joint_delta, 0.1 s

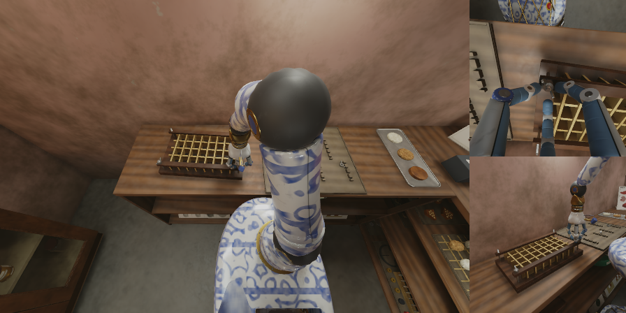R joints -46 18 -26 128 14 36 -54, 381 134 94, 0 0 -100, 44 90 0, 27, tips 0 -21 146, 19 11 147, -18 11 146. Torso joints 497. Base. Head 0 57. Camera 10 151 728, 54 0 -84, 0 -100 0

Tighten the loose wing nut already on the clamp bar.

R442509431505535504687491t500504500i495497499m504498500 E500500
